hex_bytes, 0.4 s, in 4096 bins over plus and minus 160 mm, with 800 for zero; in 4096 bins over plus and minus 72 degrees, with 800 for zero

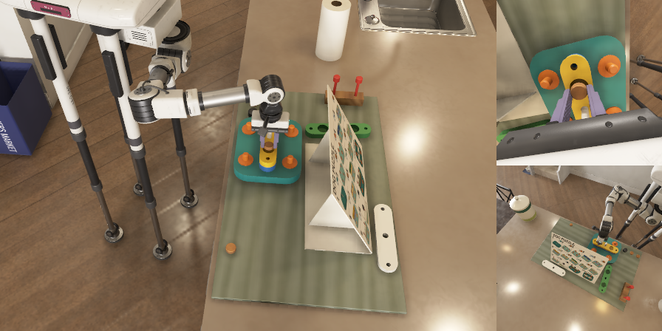R 76 1119 1057, 0 100 0, -100 0 8, 29. Base. Camera 1226, 1 76 65, 100 -1 0

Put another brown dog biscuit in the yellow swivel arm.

8027FB85E800800800C35800800800
